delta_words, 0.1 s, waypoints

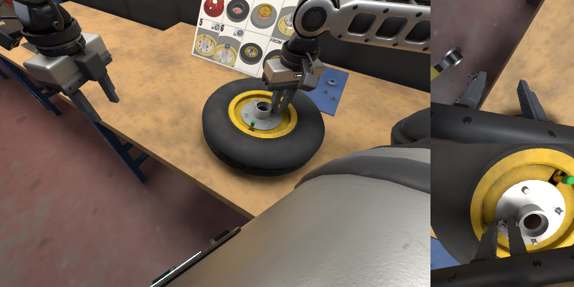R 165 319 349, 0 100 0, -98 0 -18, 17. L -234 256 283, 0 100 0, 30 0 95, 50. Base. Head -32 54. Camera 408, 0 81 59, 100 0 0

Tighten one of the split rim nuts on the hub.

R down 2 ccw 17 L right 0 tipaway 0 B500500500 E502500
